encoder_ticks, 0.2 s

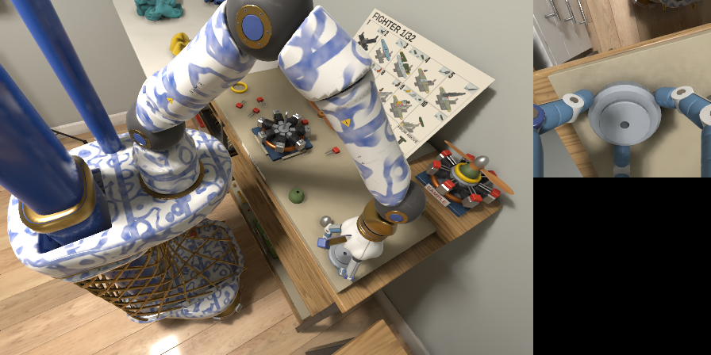R joints 50 35 -2 101 2 44 -98, 354 -371 877, 0 0 -100, 70 71 0, 67, tips 0 -39 146, 37 22 146, -37 21 146. Torso joints 518. Base. Camera 37 -445 1451, 35 49 -80, 88 -47 10
2619,2443,2027,3196,2066,2554,929,67,0,-39,146,37,22,146,-37,21,146,518,0,0,2048

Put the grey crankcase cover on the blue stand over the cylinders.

2604,2401,2027,3217,2063,2575,946,52,0,-31,144,26,15,144,-25,15,144,518,0,0,2048
